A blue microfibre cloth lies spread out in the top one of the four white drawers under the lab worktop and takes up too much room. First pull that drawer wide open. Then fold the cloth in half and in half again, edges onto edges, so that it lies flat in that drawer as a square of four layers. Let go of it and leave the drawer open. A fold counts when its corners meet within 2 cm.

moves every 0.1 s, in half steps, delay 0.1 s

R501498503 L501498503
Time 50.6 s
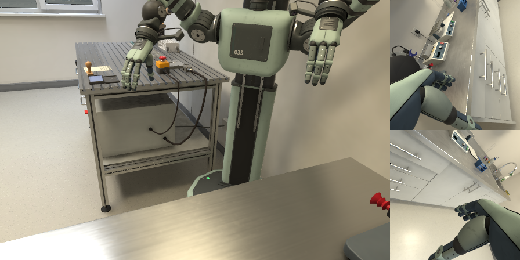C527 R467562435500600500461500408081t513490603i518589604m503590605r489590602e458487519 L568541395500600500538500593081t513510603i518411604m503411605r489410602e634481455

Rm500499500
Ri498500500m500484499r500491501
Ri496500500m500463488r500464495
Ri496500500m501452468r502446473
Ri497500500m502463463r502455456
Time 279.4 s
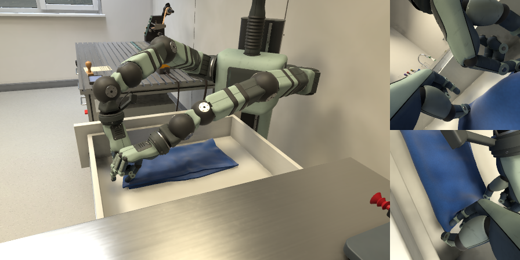C527 R451612416470588536556547432008t513525604i513553605m505537563r492534555e478547480 L460611388462589476576545546013t513479605i513442606m505464563r492466555e557565447

L507508492t499501499
L508506488
L510504484
L510504484t498504501
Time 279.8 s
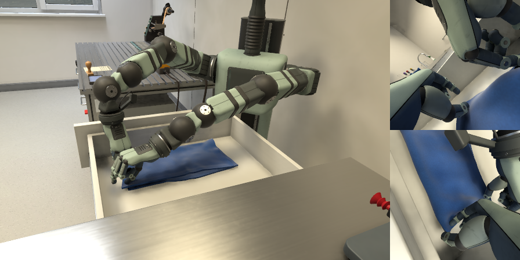C527 R451612416470588536556547432008t513525604i513554605m505537563r492534555e478547480 L460612386461589477576545547011t514476603i513442606m505464563r492466555e557568447

L511504485t497505501
L511504485
L510504489t495505501
Lt494506501
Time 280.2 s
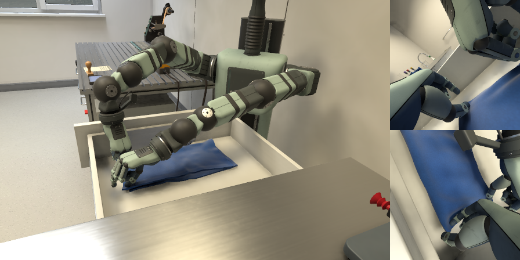C527 R451612416470589536556546432009t513525604i512555606m505537563r492534555e478547480 L461612383461589477576545547011t516477604i513442606m505464563r492466555e556573448

Ri500502500
Lt493506501
Ri500501500 Lt493506501
L506504500t493506501
L506504502t493506501
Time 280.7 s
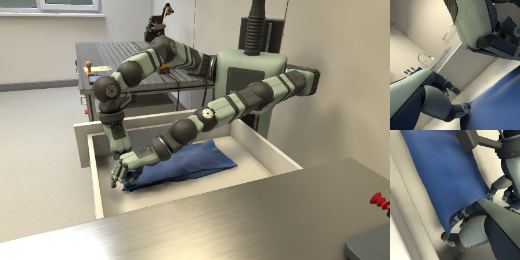C527 R452612416470589536556546432009t513525604i513555605m505537563r492534555e478547480 L461611383461589477576545547013t515478604i513442606m505464563r492466555e555574449

Ri499500500 L507504504t493506501
L507500504t493506500
R501500503 L508494503
R501498504 L508484501
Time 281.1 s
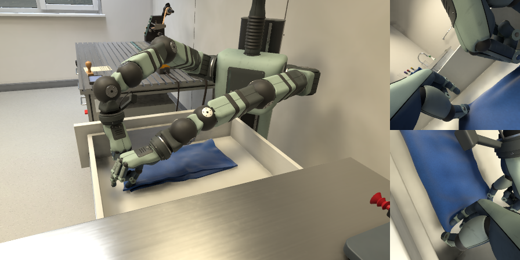C527 R452612416470589536556546432008t513525604i513555605m505537563r492534555e478547480 L461611384461589477576545547014t512479605i513442606m505464563r492466555e556572448

R499488504i500500501 L515468501
R497478501 L523456506498502499500
R499476497498500499500i500499500 L543458517499508497500t504497500
R502478494496500499500 L561468527501514496500t505495500
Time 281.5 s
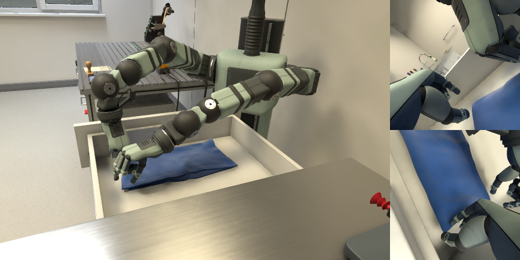C527 R451609416470588536556547432008t513525604i513555606m505537563r492534555e478547480 L464605384462589477577545546019t507484605i513442606m505464563r492466555e559564446

R503482492495502496500 L577480534502520494500e583428467
R503484491495504496500 L589492543503524492500t503497500e591438469
R503486491494504494500 L594498546503526491500
R506486489491502495500 L599500546504528489500
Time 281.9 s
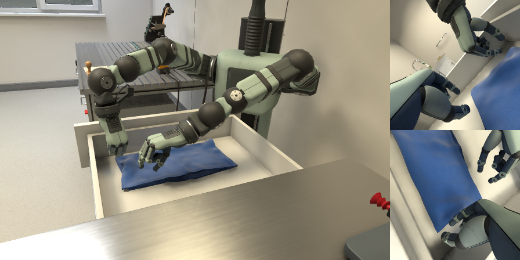C527 R451606413473590534556543429008t513525604i513554606m505537563r492534555e478548479 L480602391463591483584541535014t512479605i513442606m505464563r492466555e576547439

R504486489491504495500 L599500546504528489500
R504486489493504496500 L599502546503528491500
R504488489494504494500 L597502545503528491500
R503488491492502493500 L597504545502528488500
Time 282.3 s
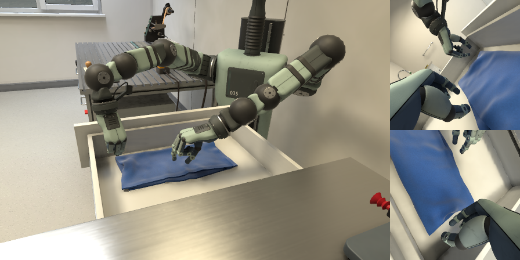C527 R451603410478593529556537426008t513525604i513554606m505537563r492534555e478549479 L500602400467594491592534519013t513479605i513442606m505464563r492466555e594536438

R503488491491502495500 L595502545502528488500
R503488492493504496500 L589502543504528489500
R504490493495504496500 L577502534503524491500
R504492495495502496500 L559502526503518492500
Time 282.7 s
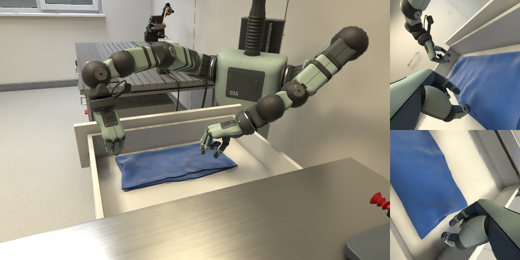C527 R452601407482595525556531423008t513525604i513554606m505537563r492534555e477551478 L519603409473596498596527501013t513479605i513442606m505464563r492466555e608531440

L537502517501510496500
L516500508501504498500
hold
hold
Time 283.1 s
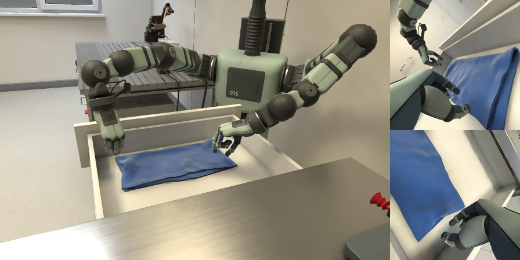C527 R452600406483596523556529422008t513525604i513554606m505537563r492534555e477552478 L526603412475597501597525496013t513479605i513442606m505464563r492466555e614529441

hold
hold
R523496499502500501500
R548496495504502501500
R577494490505502504500e538484487
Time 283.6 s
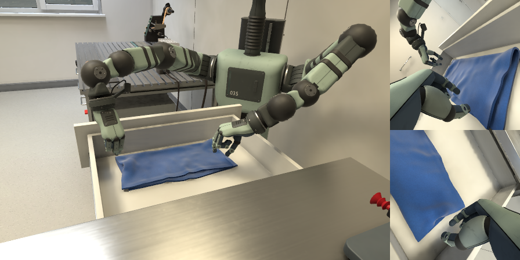C527 R453600406483596524556529422008t513525604i513554606m505537563r492534555e478551478 L525603412475597501597525496013t513479605i513442606m505464563r492466555e614529441

R595492488504504506500e549482485
R604492485506504506500e556486483
R606496485507504504500e558492484
R605504489507504504500e556498483
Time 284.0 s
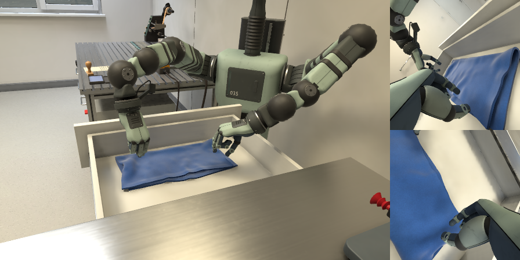C527 R471599403481594528553534422008t513525604i513554606m505537563r492534555e487547476 L526603412475597501597525496013t513479605i513442606m505464563r492466555e614529441

R604512493505502504500e554502484
R600520498505502504500e549504487
R592524503e542508489
R570522505501502503500e530508491 L499500502
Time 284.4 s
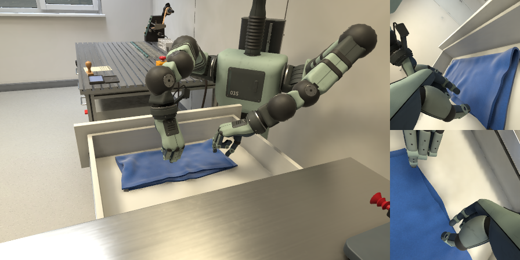C527 R493601401479592533550539423008t513525604i513554606m505537563r492534555e497545473 L526603412475597501597525496013t513479605i513442606m505464563r492466555e614529441

R547516505502502501500e522510492
R522508503e512508496
hold
hold
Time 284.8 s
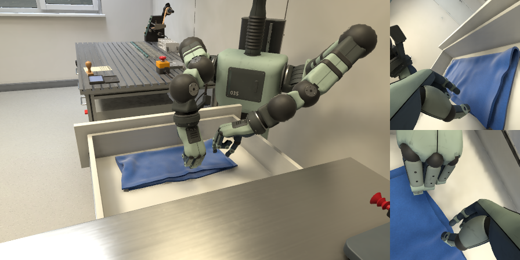C527 R504605401479591534549540423008t513525604i513554606m505537563r492534555e502546472 L526603412475597501597525496013t513479605i513442606m505464563r492466555e614529441

hold
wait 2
R497500503
hold
hold
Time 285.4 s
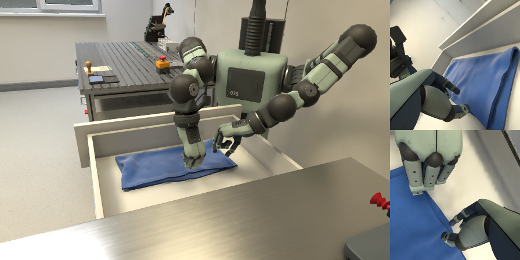C527 R503605401479591534549540423008t513525604i513554606m505537563r492534555e502546472 L526603412475597501597525496013t513479605i513442606m505464563r492466555e614529441

hold
R501504504 L501502504
R507512504 L503512505501500504500
R511522506499500502500 L504520506501500509500
R511526506 L504526506500500513500
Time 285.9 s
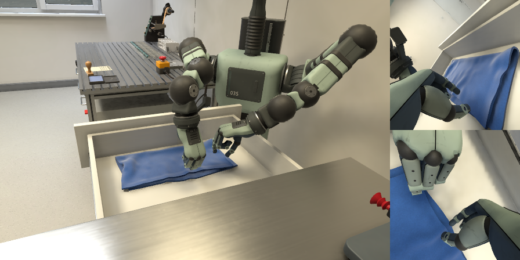C527 R504606401479591534549540423008t513525604i513554606m505537563r492534555e502546472 L526604412474597501597526496013t513479605i513442606m505464563r492466555e614530441

R506524506 L504526506500500513500
R500518506 L503524505499500508500
R498514506 L499518502501500504500
R498508506
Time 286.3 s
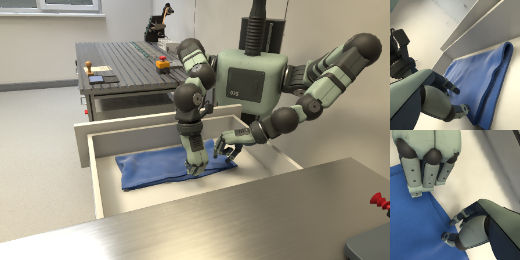C527 R505611401478591534549541423008t513525604i513554606m505537563r492534555e501547472 L526610413467594501594533496013t513479605i513442606m505464563r492466555e617535438

L499502502
R500500506
R498502506 L499500502
hold
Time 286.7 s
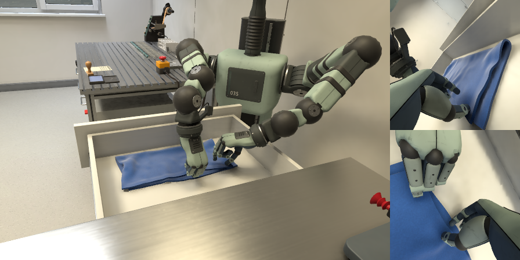C527 R505612401478591534549541423008t513525604i513553605m505537563r492534555e500547472 L526611413466594502594534496013t513479605i513442606m505464563r492466555e617536437

R499502504 L497502503
R499502504
L497502503
R499502504 L499502502
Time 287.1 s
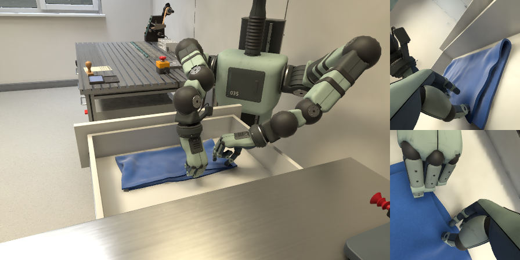C527 R505613402478591534549541423007t513525604i513553605m505537563r492534555e499547472 L526611413466594502594534496013t513479605i513442606m505464563r492466555e616536437

Ri500502500 L499502502
L503502503
L504502506
L508502509
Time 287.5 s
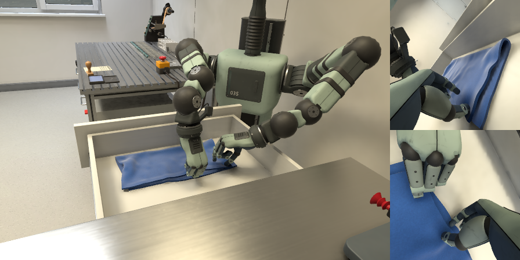C527 R505613402478591534549541423007t513525604i513552605m505537563r492534555e499547472 L526612413466594502594534496013t513478605i513442606m505464563r492466555e616536436

Ri499503501 L508502509t500502500
L508500509
R499502504 L504502506t500504500
hold
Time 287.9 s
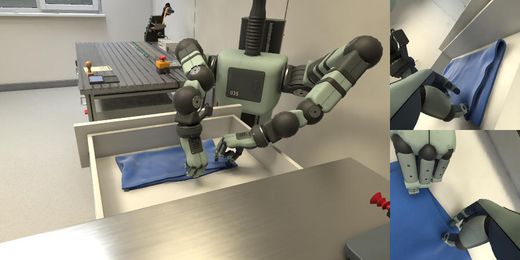C527 R505613402478591534549541423007t513525604i513553605m505537563r492534555e499547472 L528612414466594502594534496011t512476604i513442606m505464563r492466555e618536437

Ri499504501 Lt501505500
Lt501505501
Lt501505501
R499502504 Lt501506501
hold
Ri499505501 Lt501506501
hold
L501502503499500496500
L503502503500500494500t501506502
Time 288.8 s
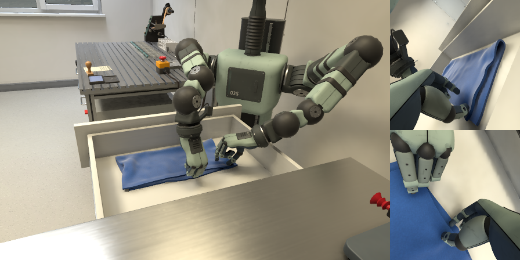C527 R505613402478591534549540423007t513525604i513553605m505537563r492534555e499547472 L528612414466594502594534496012t512478604i513442606m505464563r492466555e618536437

L503502505500500494500t501507502
L504502506500500494500
L505504504499500491500
L505504504499500491500
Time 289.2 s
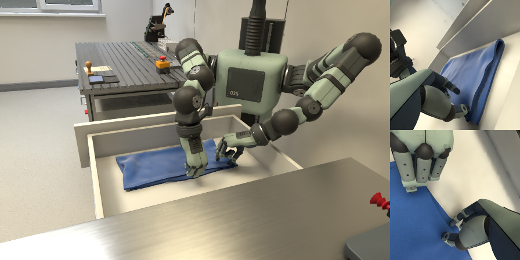C527 R505613402478591534549540423007t513525604i513553605m505537563r492534555e499547472 L529612414470596501595530496013t512478605i513442606m505464563r492466555e617534438

Ri499506500 L503504503501500492500
L503504505501500492500
L503504505500500494500t502508501
Ri499505501 L504504506500500494500
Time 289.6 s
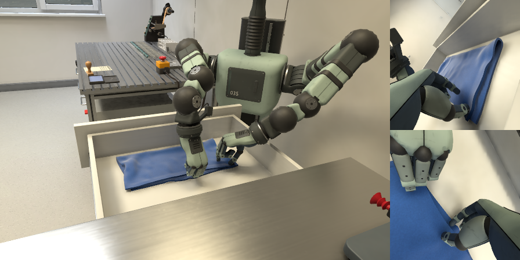C527 R505613402478591534549541423008t513525604i513553605m505537563r492534555e499547472 L529613415476597501597524496013t512478605i513442606m505464563r492466555e615532439

hold
Ri499505502 Lt502508500
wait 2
L501498503
L501492503
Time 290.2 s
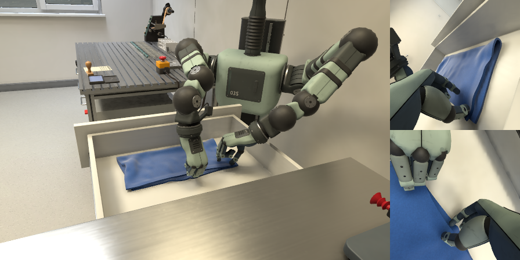C527 R505613402478591534549540423008t513525604i513553605m505537563r492534555e499547472 L530613415477597501597523496014t512479604i513442606m505464563r492466555e614531440

R499502504 L501488503
R499496504 L499486502501500498500
R499478504 L497476501499500491500t501501501
R496462507498504499500t500498500i499507500 L496464501499500485500t499497500i500499500
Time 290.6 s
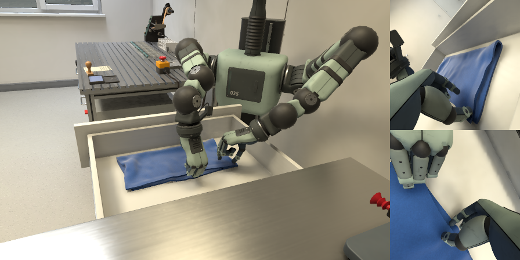C527 R505613402478591534549541423008t513525604i513554606m505537563r492534555e499547472 L530611415478598501598522496020t514485605i513442606m505464563r492466555e615530440

R489460526492518497500t500497500i500504500 L496466501499500485500t499496500
R482468547489532496500t500499500i500498499 L496474501499500489500i500497499
R481476557485540495500t500496500i501499499 L494482498499500491500t499499500
R481482557483542494500t500498500i500498499 L493486496498500493500
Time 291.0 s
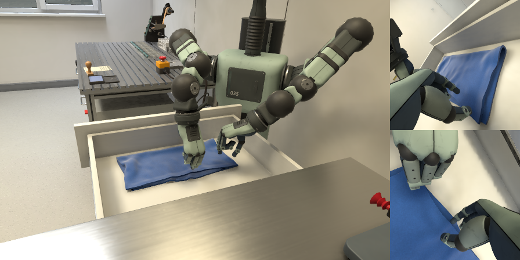C527 R503606406483593533540537416013t513523604i512559606m505537563r492534555e491539478 L530605415487599501599513496018t513483605i513441606m505464563r492466555e612525444

R481484557482542496500t500494500i500504500 L495490496500500494500t500502499i500497500
R483486558482540496500t500498500i500502500 L497490497500500494500
R490488556484542497500t500495500i500505500 L497490497500500494500t500503500i500497501
R497490554486542497500t500499500i500501500e459496539 L496490501499500496500
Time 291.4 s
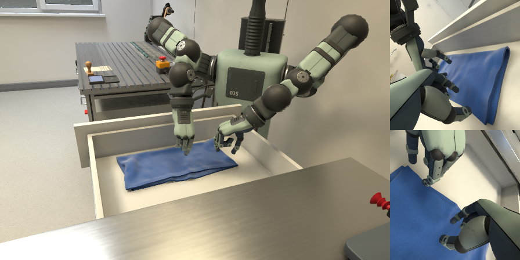C527 R499603417495597524513524404017t513519604i513560605m505537563r492534555e473534491 L529603413492600501600508496020t513483604i513438605m505464563r492466555e609523446

R507494547488542498500t500496500i500504500 L495494503499500496500
R518496542487544500500t500497500 L495496503499500496500t500501500
R529498539489544502500t500497500 L494498504499500496500
R536500537490544505500 L496500507
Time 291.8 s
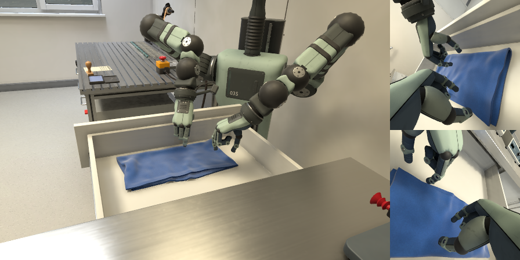C527 R500601426502599514483514403022t513516604i513563605m505537563r492534555e468532498 L527601413496600500600504496023t513486605i513436606m505464563r492466555e607523447

R539500534490544505500e559464486 L495500509499500497500
R539500534490544505500e577452492 L493500508499502496500
R537500536491544503500e587448498 L493500508
R533500534491542503500e589456500 L493500508501500498500
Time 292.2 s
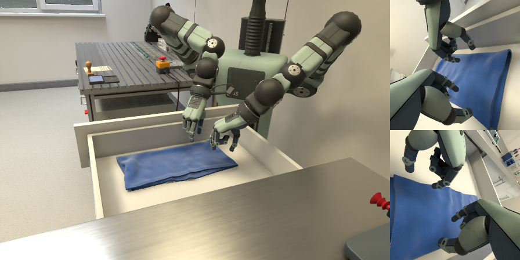C527 R508601433501600506453506412024t512514604i513564605m505537563r492534555e479524497 L526602415498600500600501495024t513486605i513436606m505464563r492466555e605522447

R525500525493532502500e573470501 L494500506
R518500516495522503500e551482500 L496500505501500498500
R508498509497512501500
hold
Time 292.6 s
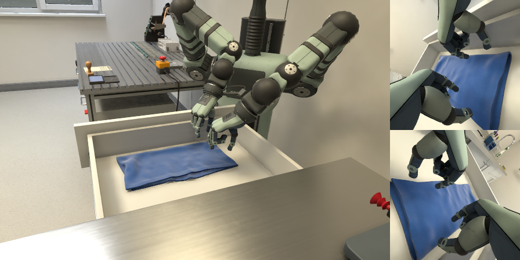C527 R514602438500600500434500425024t512514604i513564605m505537563r492534555e494517497 L525602416500600500600500495024t513486605i513436606m505464563r492466555e603522448

hold
L499498502
R501500503
hold
hold
L499498502
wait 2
R504510501 L501510503
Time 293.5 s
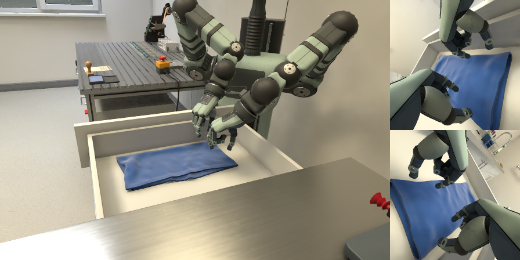C527 R514602439500600500432500426024t512514604i513564605m505537563r492534555e495517497 L525602416500600501600500495024t513486605i513436606m505464563r492466555e603522448

R508530501500496500500 L504530501498502499500
R512544502 L506546500498504499500
R512548502500496500500 L506548500
R509538503500496500500 L504536501500504500500
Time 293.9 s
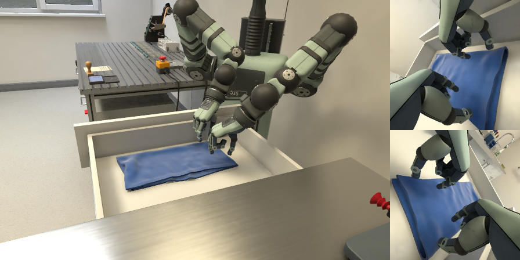C527 R516607438500600500434500425024t512514604i513564605m505537563r492534555e496519494 L526607415500600500600500494024t513486605i513436606m505464563r492466555e602524446

R505520504 L503522503
R501508503 L501510504
R501506503 L501508504
R499506502 L499508502
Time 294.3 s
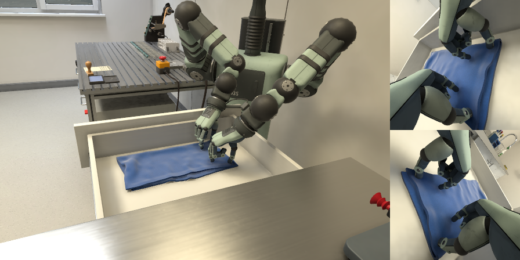C527 R517612439500600500435500424024t512514604i513564605m505537563r492534555e497521491 L526613415500600500600500492024t513486605i513436606m505464563r492466555e601526444

R499506502 L499508502
R499506502 L499506502
R501506503 Li499499499
Rt500504500i499497500 L499506502500500500500t500496500i499505500
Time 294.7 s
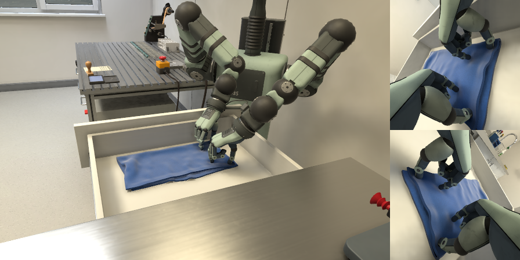C527 R517613439500600500435500424024t512515604i513564605m505537563r492534555e498522490 L526614416500600500600500492024t512486605i513436606m505464563r492466555e600527444

R500506500t500505500i499496500 Lt500495500
Ri500495500 L501506503i500505500
Rt500505500i500495500 Lt501495500i501507500
Ri501495500 Lt501495500i501508500
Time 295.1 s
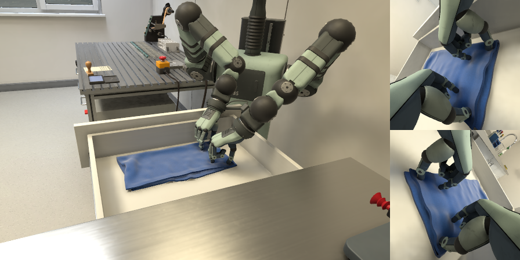C527 R517614438500600500435500424020t512517604i512563605m505537563r492534555e498522490 L526614416500600499600500492020t512484605i512439606m505464562r492466555e600527443

Rt501504500i501495500
Rt501504500i500494500 Lt500495500i500508499
R499504502t501504500 Lt500495500i500509499
Rt501505500i500494500 Lt501495500i501509499
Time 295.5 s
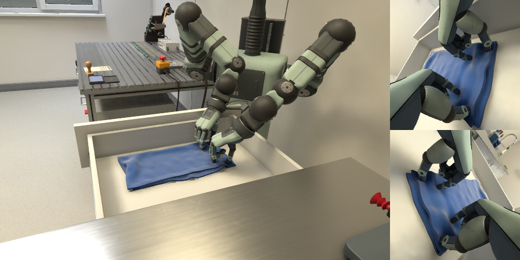C527 R517614438500600500435500424016t512520605i513560606m505537563r492534555e498522490 L526614416500600500600500492014t512480605i513444606m505464563r492466555e600527443

Ri500493500 Lt500494500i500503500
Rt500505500i500493499 Li500501499
Ri500491499 Lt501494500
Rt500505500i501491499 Lt501494499
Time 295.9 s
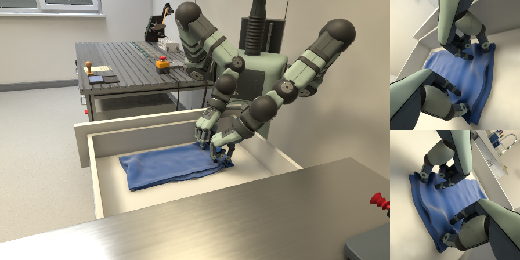C527 R517613438500600500435500424010t512524605i513556606m505537563r492534555e498522490 L526614416500600500600500492009t512476605i513446606m505464563r492466555e600527443

R499506504t501505500 Lt501493500
Rt500505500i500498500 L500506500t500493500
Rt501506499i500499499 Li500501500
Rt500506499 Lt500493499
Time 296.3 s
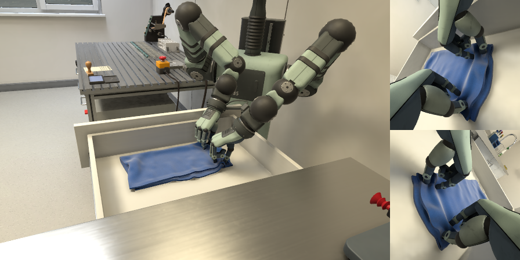C527 R517613438500600500435500424004t512528605i513552606m505537563r492534555e498522490 L526613416500600500600500492004t512471605i513446605m505464563r492466555e600527444

Rt500506499 Lt500492499
Rt500505500
R499506504i500499500 Lt501493500
Rt500505500 Lt501491497i501509498
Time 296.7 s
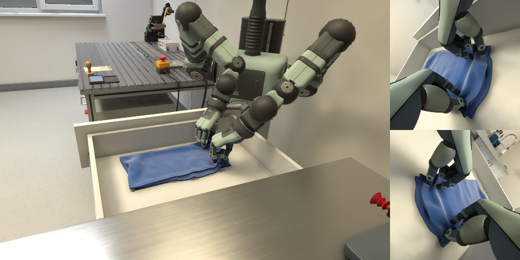C527 R517613438500600500435500424001t512532605i513553606m505537563r492534555e498522490 L526613416500600500600500492000t512466605i513445606m505464563r492466555e600527444

Rt500506500 Lt503477489i504524491m500500498r500500498
Rt500507499 L500506500t505464479i507536481m500500497
Rt501510496i501489497m500500499 Lt506462476i508538477r500500498
Rt503524488i504475489m500500497r500501498 Lm500500497r500500498
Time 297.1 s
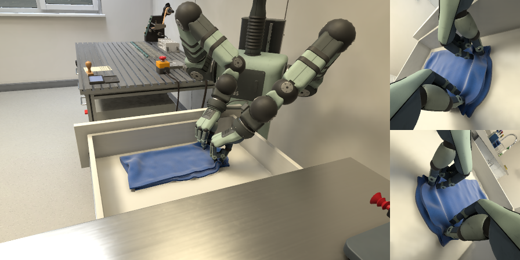C527 R517613438500600500435500424000t512535605i513554606m505537563r492534555e498522490 L526614416500600500600500492000t512462604i513448605m505464560r492466553e600527443

Rt505535479i507464480r500500497 L503506499m500500497r500500498
R499504502t506537476i508463477m500500497 L502506501r500500498
Rm500500497r500500498 Lm500500497r500500498
R499506502r500500498 L499506502r500500498
R499506502m500500497r500500498 Lm500500497r500500498
Rr500500498 Lr500500498
